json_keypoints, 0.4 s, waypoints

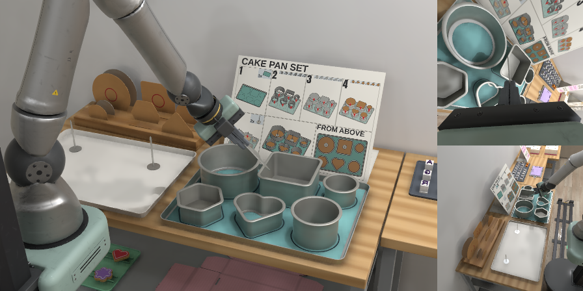R 423 -300 1025, 45 -44 -78, 49 -60 63, 1. Base. Camera -776 -733 1736, 81 33 -49, 36 -93 -3
{"arm": {"points": [368.6, -247.0, 1118.3, 417.4, -294.1, 1018.8, 427.6, -306.5, 1031.8]}, "base": [0.0, 0.0, 0.000]}

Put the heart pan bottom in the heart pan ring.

{"arm": {"points": [290.4, -300.6, 1084.8, 368.1, -325.4, 996.2, 380.6, -330.9, 1011.1]}, "base": [0.0, -0.2, 0.000]}
